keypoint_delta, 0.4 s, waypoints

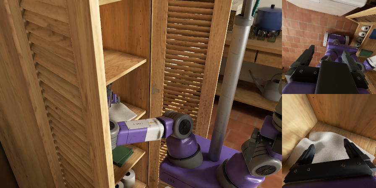R -185 741 1158, -4 63 77, 100 0 4, 94. L 318 446 401, 0 100 0, -83 0 56, 94. Camera 1610, 0 51 86, 100 0 0

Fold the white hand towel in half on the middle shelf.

R490508533556510520549510452 L500499500
